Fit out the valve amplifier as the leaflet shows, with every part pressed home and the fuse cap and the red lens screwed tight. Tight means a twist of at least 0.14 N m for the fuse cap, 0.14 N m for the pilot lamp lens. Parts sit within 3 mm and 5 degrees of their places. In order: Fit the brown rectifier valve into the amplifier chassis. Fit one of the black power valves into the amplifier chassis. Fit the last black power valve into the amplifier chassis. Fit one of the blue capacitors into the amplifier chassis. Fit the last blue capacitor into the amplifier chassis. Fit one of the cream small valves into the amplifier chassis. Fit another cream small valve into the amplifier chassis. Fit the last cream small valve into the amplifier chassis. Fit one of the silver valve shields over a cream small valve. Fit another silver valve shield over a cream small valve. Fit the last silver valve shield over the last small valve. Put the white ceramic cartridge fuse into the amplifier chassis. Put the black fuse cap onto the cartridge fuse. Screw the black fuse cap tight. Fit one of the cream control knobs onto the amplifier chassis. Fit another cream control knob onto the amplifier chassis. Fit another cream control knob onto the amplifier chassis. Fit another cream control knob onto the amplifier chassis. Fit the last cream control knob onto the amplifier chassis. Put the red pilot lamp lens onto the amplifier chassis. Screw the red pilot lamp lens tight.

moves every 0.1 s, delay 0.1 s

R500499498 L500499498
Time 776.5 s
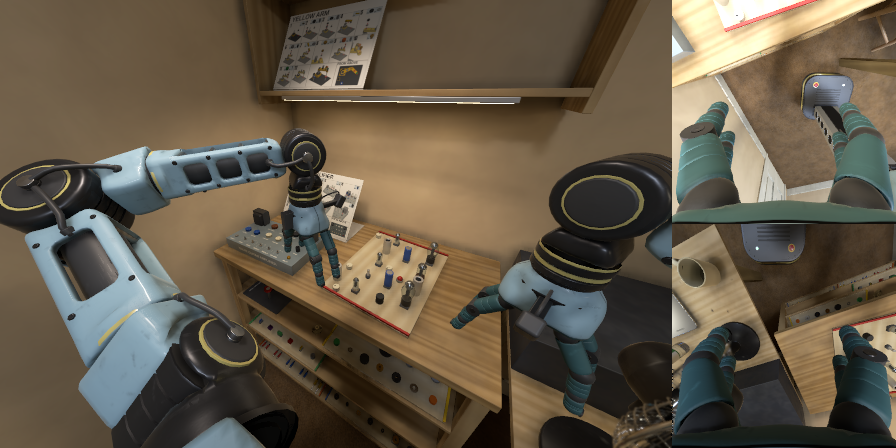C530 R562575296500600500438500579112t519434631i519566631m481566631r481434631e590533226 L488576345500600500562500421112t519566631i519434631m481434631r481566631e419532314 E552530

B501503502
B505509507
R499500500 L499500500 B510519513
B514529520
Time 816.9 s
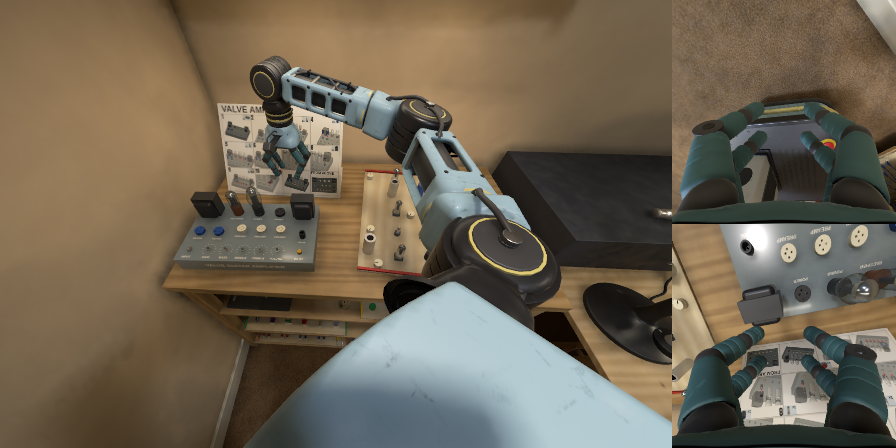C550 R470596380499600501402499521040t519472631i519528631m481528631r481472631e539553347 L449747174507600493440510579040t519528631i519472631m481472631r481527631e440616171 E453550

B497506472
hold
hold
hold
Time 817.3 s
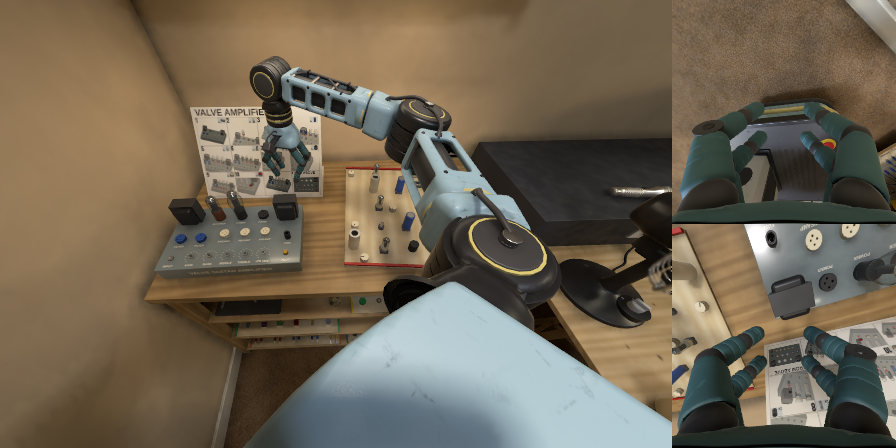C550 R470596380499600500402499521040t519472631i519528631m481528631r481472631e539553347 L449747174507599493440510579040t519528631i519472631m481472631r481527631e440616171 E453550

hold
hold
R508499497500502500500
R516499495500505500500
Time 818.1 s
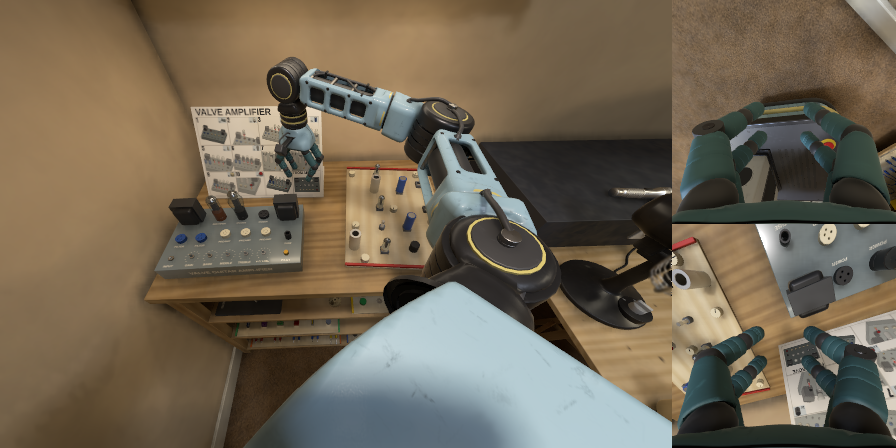C550 R484596376499600501407499535040t519472631i519528631m481528631r481472631e554553345 L449747174507599493440510579040t519528631i519472631m481472631r481527631e440616170 E453550

R583499480499525500500
R585499479499526500500
R586499478499527499500
R586500478498527499500
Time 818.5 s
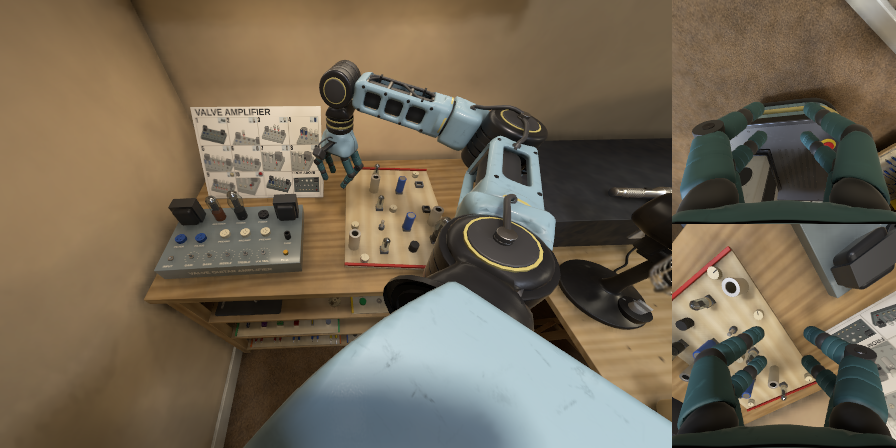C550 R511596370499600502421498561040t519472631i519528631m481528631r481472631e579552334 L448746174507600493440510579040t519528631i519472631m481472631r481527631e440616170 E453550

R586501478498527499500e559494444
R586502479498526499500e553497438
R585503479499526499500e546498434
R585504479499527499500e538500433
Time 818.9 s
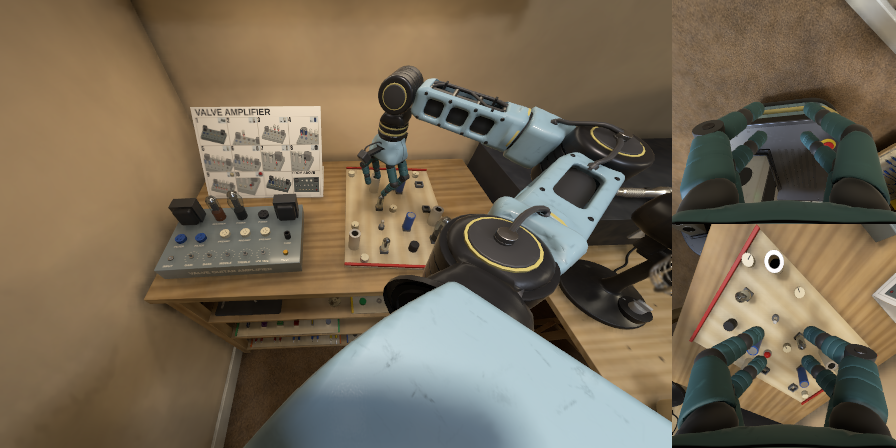C550 R539597364499600501442499581040t519472631i519528631m481528631r481472631e597551314 L448746174507600493440510579040t519528631i519472631m481472631r481527631e439616170 E453550

R584506479499527499500
R582508479499526499500
R575510481499523499500
R567511483499520499500
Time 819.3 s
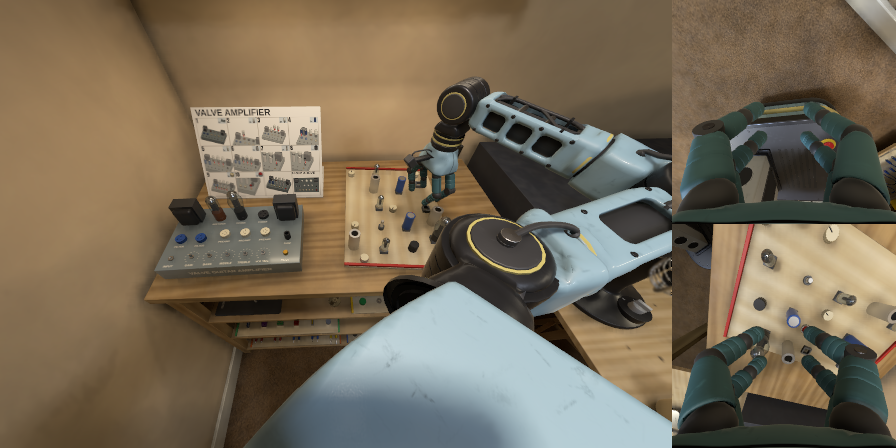C550 R565600358499600500468499595040t519472631i519528631m481528631r481472631e606550293 L448747174507600493440510579040t519528631i519472631m481472631r481527631e440616171 E453550

R554512487500517499500e505502464
R543514490500513499500
R528517493500509499500
R517520496
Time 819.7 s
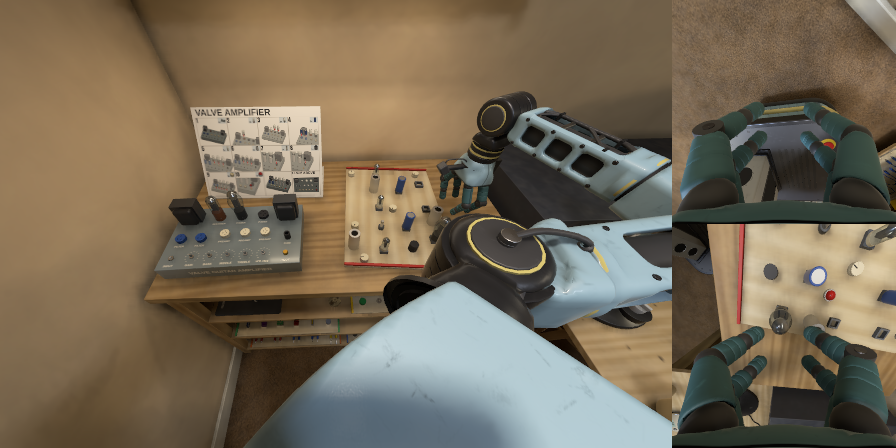C550 R581604354500600500484500599040t519472631i519528631m481528631r481472631e607551282 L448746174507600493440510579040t519528631i519472631m481472631r481527631e439616171 E453550

R508520498500503500500
R503518499
R500512499500501500500
hold
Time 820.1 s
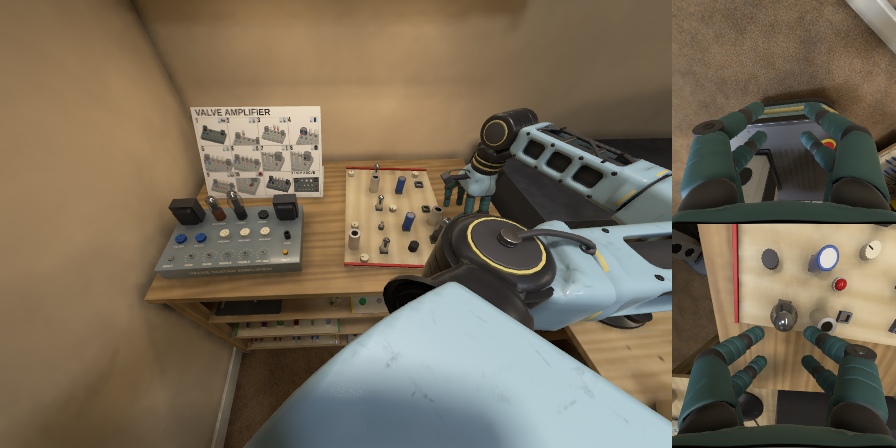C550 R583610353500600500487500599040t519472631i519528631m481528631r481472631e607551281 L448746174507600493440510579040t519528631i519472631m481472631r481527631e439616171 E453550

hold
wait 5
R498500500
hold
hold
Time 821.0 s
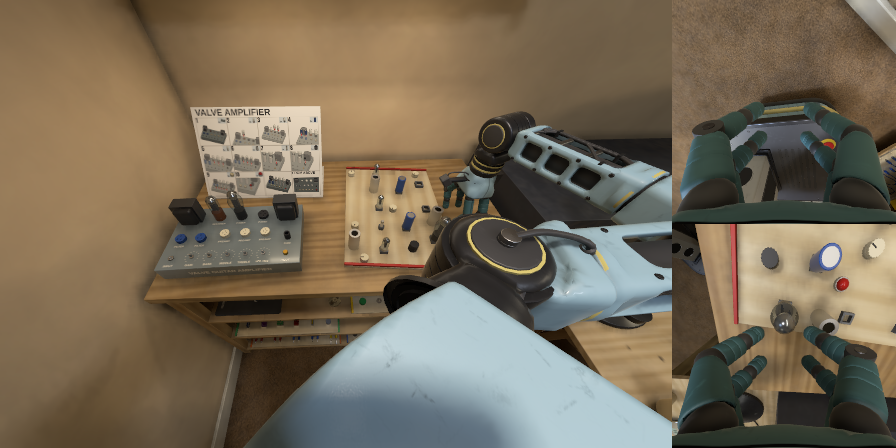C550 R583611353500600500487500599040t519472631i519528631m481528631r481472631e607551281 L448746174507600493440510579040t519528631i519472631m481472631r481527631e439616171 E453550

R499499500
hold
hold
R501505500
R501511500
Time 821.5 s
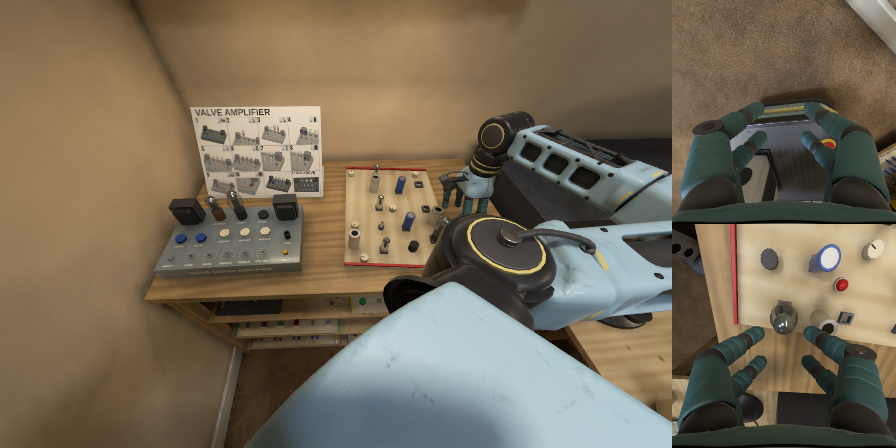C550 R583611354500600500487500599040t519472631i519528631m481528631r481472631e607551281 L448746174507600493440510579040t519528631i519472631m481472631r481527631e439616171 E453550

R501517500
R500520499
R500518500e500506501
R500514499
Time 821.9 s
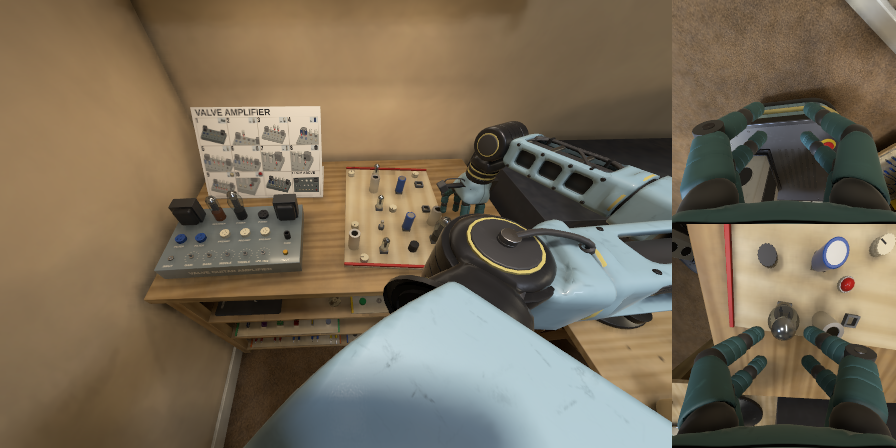C550 R584617354500600500487500599040t519472631i519528631m481528631r481472631e607552282 L448746174507600493440510579040t519528631i519472631m481472631r481527631e439616171 E453550

R499508500
hold
hold
R500500499
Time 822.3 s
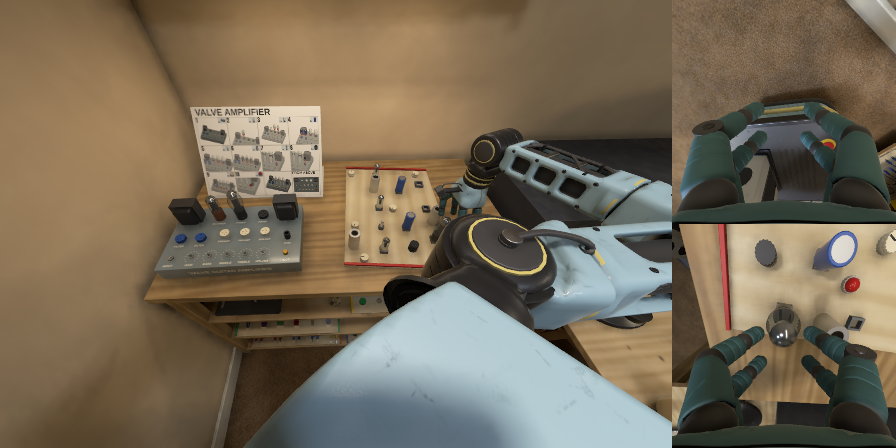C550 R583619354500600500487500599040t519472631i519528631m481528631r481472631e607553282 L448746174507600493440510579040t519528631i519472631m481472631r481527631e439616170 E453550

hold
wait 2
Rt500506500i500495500m500494500r500505500
Rt500511500i500489500m500488500r500511500
R499500500t500502500i500498500m500498500r500502500
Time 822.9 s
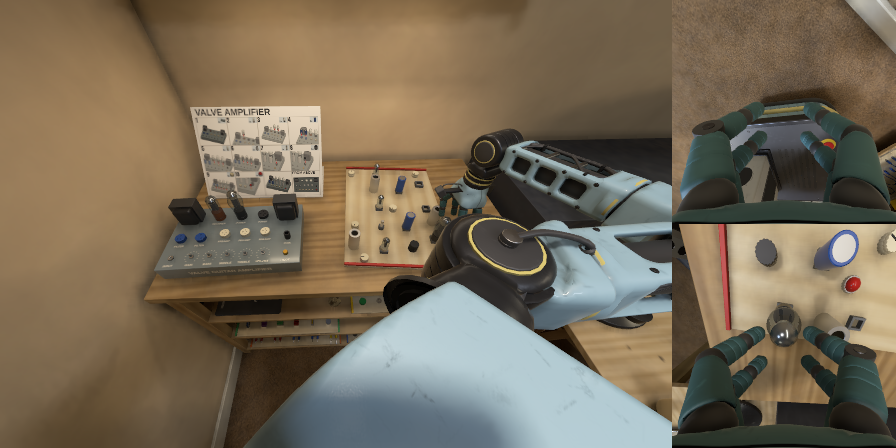C550 R584619354500600500487500599031t519477631i519525631m481524631r481476631e607553282 L448746174507600493440510579040t519528631i519472631m481472631r481527631e439616170 E453550

Rt500507498i500488497m500488497r500512497
Rt499500500i500501500m500496500r500504500
Rt500499500
Rt500499500i500501500m500501501r500499501
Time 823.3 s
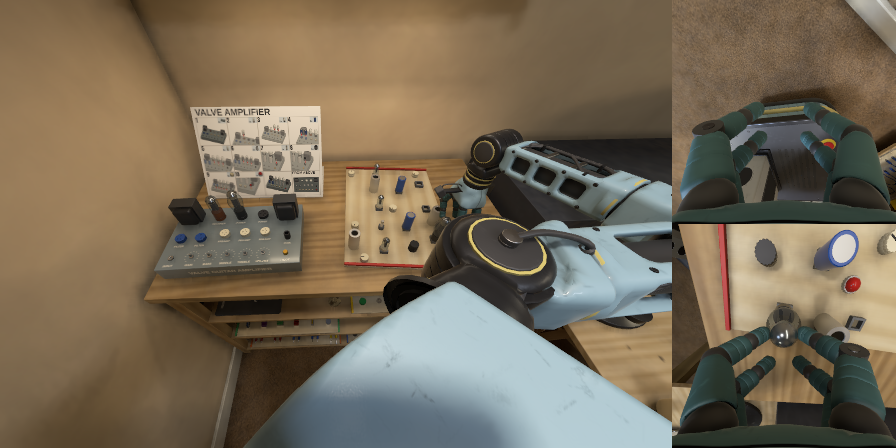C550 R583619354500600500487500599028t518478631i519522631m481517631r481483630e607553282 L448746174507600493440510579040t519528631i519472631m481472631r481527631e439616170 E453550

Rt500507498i500488497m500491497r500508497
Rt500516495i500477492m500480491r500520492
Rt500520493i500471488m500474487r500525488
Rt500518493m500481490
Rt500519492i500471487
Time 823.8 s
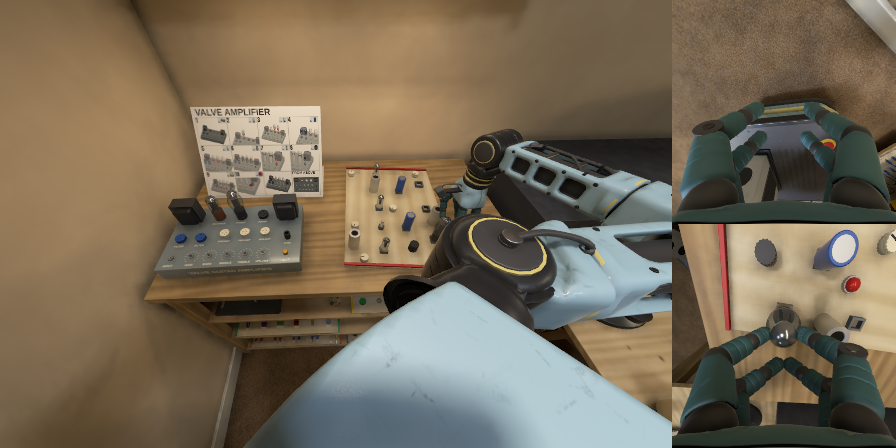C550 R583620354500600500487500599023t519481630i519520630m481505626r481494626e607553282 L448746174507600493440510579040t519528631i519472631m481472631r481527631e439616170 E453550

Rt500519493
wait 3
R499488499
R497476500500499500500
R488464501500496499500
R476458503500492500500
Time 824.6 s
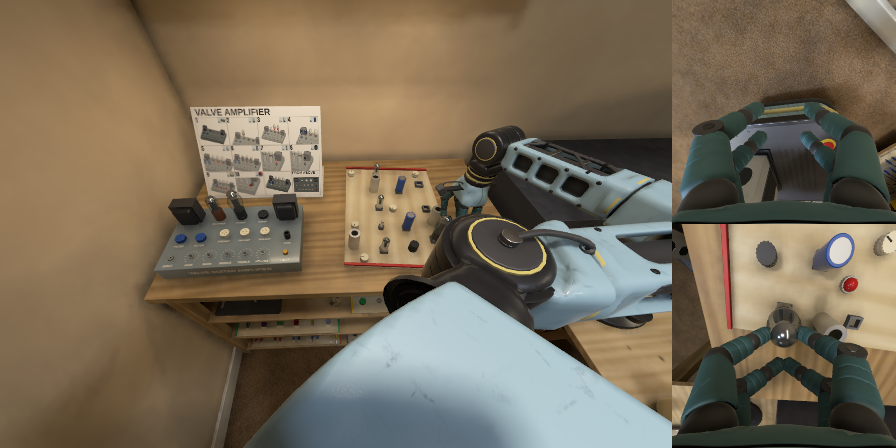C550 R583615354500600500486500599023t518481630i519520631m481505626r481494626e607552282 L448746174507600493440510579040t519528631i519472631m481472631r481527631e439616170 E453550

R458456505500486500500e498496522
R444457508500481500500e496499533
R431461509500476500500e491498547
R424466511500474500500e486499557
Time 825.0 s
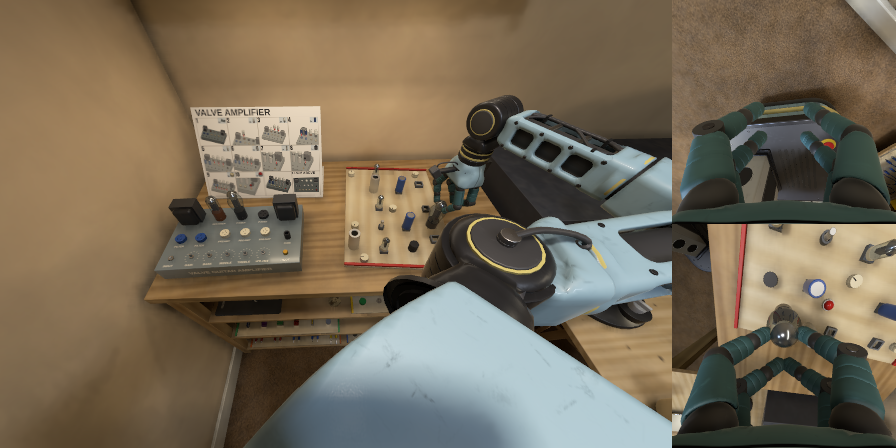C550 R570601356500600500471500596022t519481630i519520631m481505626r481494626e606551291 L448747174507600493440510579040t519528631i519472631m481472631r481527631e440616171 E453550

R419472511499472500500e480499564
R416476511500471501500e472502568
R415479510500471501500
R414481510500471501500
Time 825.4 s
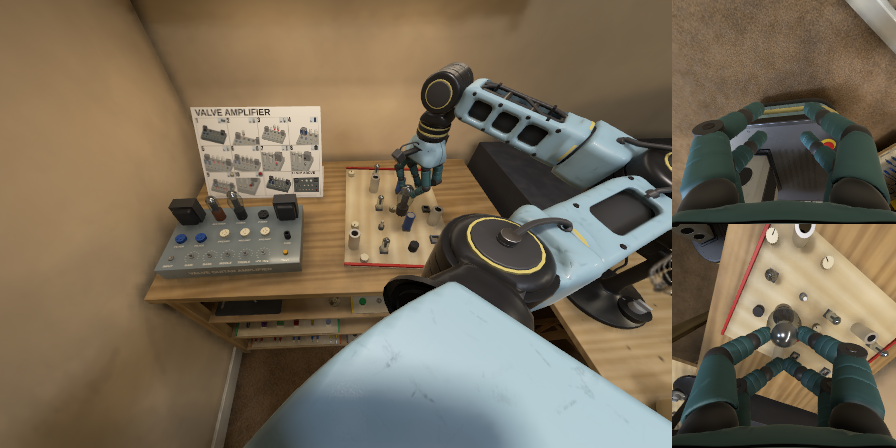C550 R544592359501600500442500582022t519481630i519520631m481505626r481494626e598551313 L448746174507600493440510579040t519528631i519472631m481472631r481527631e440616171 E453550

R414484510500471501500
R414487510500471501500
R414489511500471501500
R414490510500471501500
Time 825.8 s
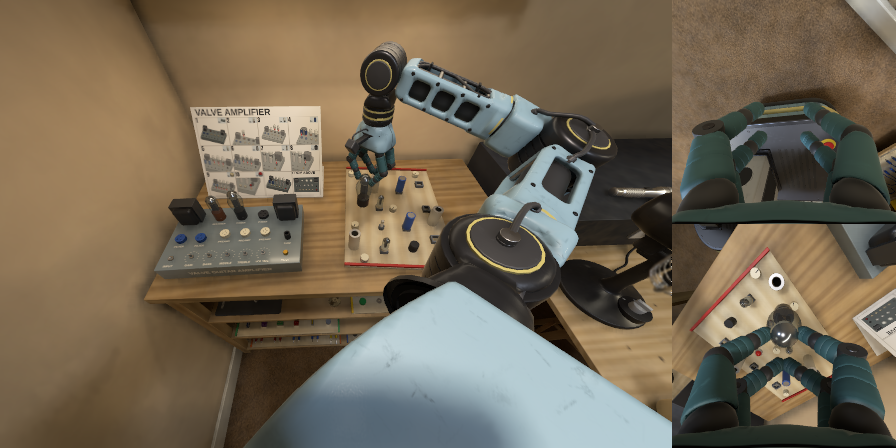C550 R516587363501600500419501559022t519481630i519520631m481505626r481494626e579551334 L448746174507599493440510579040t519528631i519472631m481472631r481527631e440616170 E453550

R414492510500470501500
R414494510501470501500e421498530
R414496510501470501500
R415498510502471501500
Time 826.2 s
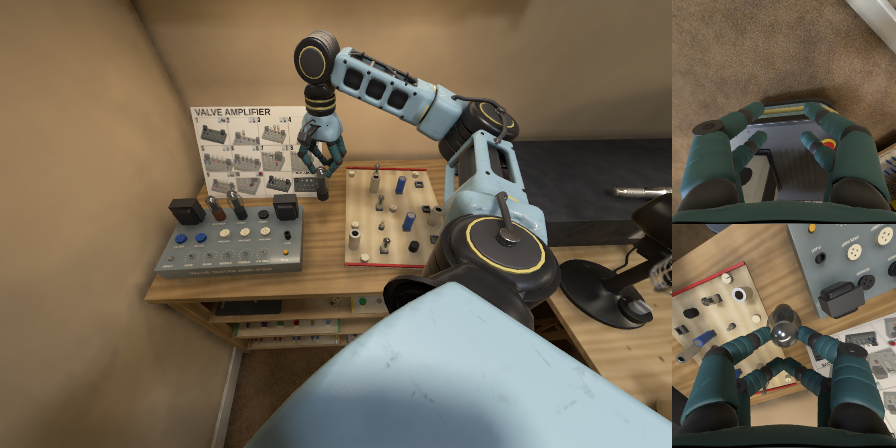C550 R488584367501600499404501528022t519481630i519520631m481505626r481494626e553552345 L449747174507599493440510579040t519528631i519472631m481472631r481527631e440616171 E453550

R418500510502471501500
R422503510502473501500
R431507509502476501500
R442509507502480501500
